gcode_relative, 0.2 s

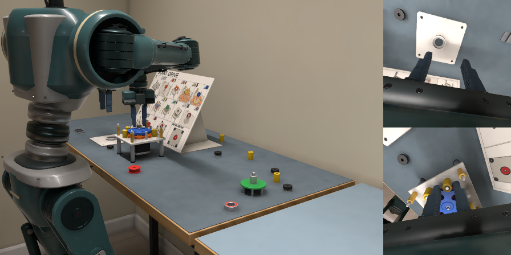R 389 151 107, 0 0 -100, 91 -42 0, 25. L 386 370 132, 0 0 -100, 17 98 0, 56. Base. Camera -480 -1050 455, 67 71 -24, 73 -69 0

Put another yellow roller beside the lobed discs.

T1 G91 G1 X-0.4 Y-0.4 Z3.9 A0.0 B0.0 C0.0 S31.7
